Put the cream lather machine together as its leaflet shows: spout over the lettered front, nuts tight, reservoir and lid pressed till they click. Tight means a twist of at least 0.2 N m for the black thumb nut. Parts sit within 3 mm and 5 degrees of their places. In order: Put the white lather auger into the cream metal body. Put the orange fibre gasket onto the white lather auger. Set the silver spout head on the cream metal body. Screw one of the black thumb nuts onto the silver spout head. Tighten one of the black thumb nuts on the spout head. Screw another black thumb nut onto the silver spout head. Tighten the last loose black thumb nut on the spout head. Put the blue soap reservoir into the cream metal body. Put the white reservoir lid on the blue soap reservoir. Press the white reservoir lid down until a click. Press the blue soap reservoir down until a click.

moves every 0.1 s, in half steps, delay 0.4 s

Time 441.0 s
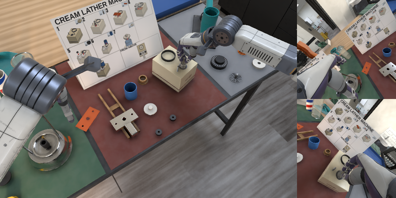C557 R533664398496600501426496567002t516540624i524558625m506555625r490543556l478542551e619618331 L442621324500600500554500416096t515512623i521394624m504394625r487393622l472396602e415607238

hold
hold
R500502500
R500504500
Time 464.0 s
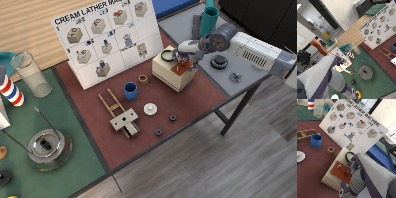C557 R532673397492600494426499567036t515512611i515581612m506544571r490540561l479540555e616622331 L420597298500600500554500416096t515512623i521394624m504394625r487393622l472396602e405596215

R501456498r500500502l500500502
R497452496501502498500r500500502
R490458489501506498500l501499502
R481466480502512496500
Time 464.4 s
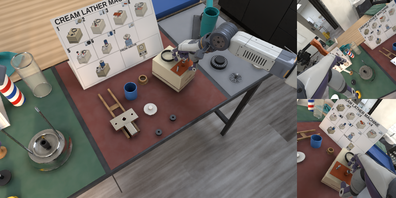C557 R532671397492600494426499567035t515513611i515581612m506544574r490541563l478540557e617621331 L420597298500600500554500416096t515512623i521394624m504394625r487393622l472396602e405596215

R473472474503516495500
R468476469503518493500
R467476467503520493500
R470478466503520495500
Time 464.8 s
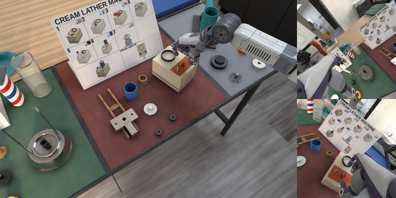C557 R532663397493600494426499568035t515513611i515581612m506544574r490541565l478540559e617618332 L420597298500600500554500416096t515512623i521394624m504394625r487393622l472396602e405596215

R473480469504516495500e485488508
R480484477502512496500
R485488484502510496500
R489494490
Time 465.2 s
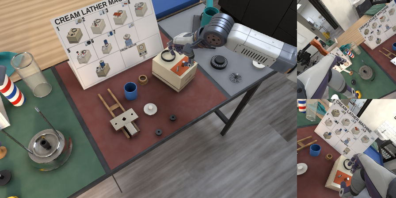C557 R525656390497600498437500578035t515513611i515581612m506544574r490541566l479539560e615616333 L420597298500600500554500416096t515512623i521394624m504394625r487393622l472396602e405596215

hold
hold
R500500500
hold
